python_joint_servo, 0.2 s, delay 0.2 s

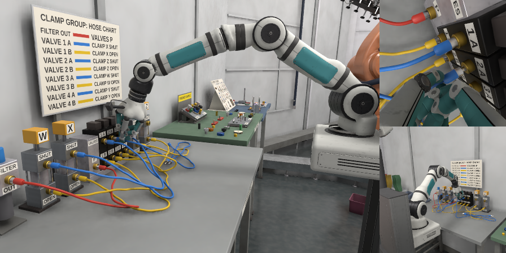R joints -22 48 64 -7 48 97, 781 267 132, 36 5 -93, 31 -95 7, 17, tips 0 -10 149, -20 6 93, 17 23 147, -8 7 148, 12 4 124. Torso joints 670. Base. Camera 160 1069 393, 40 -89 -22, -91 -41 1
arm.servo_j([-0.381, 0.844, 1.110, -0.119, 0.831, 1.691])
arm.gripper.move(0.017)
arm.move_thumb(0.000, -0.010, 0.149)
arm.move_index(-0.020, 0.006, 0.093)
arm.move_middle(0.017, 0.023, 0.147)
arm.move_ring(-0.008, 0.007, 0.148)
arm.move_little(0.012, 0.004, 0.124)
torso.move(0.670)
base.move(0.000, 0.000, 0.000)

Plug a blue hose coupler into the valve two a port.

arm.servo_j([-0.380, 0.864, 1.079, -0.120, 0.838, 1.692])
arm.gripper.move(0.002)
arm.move_thumb(0.000, -0.005, 0.147)
arm.move_ring(-0.004, 0.005, 0.145)
arm.move_little(0.013, 0.005, 0.122)
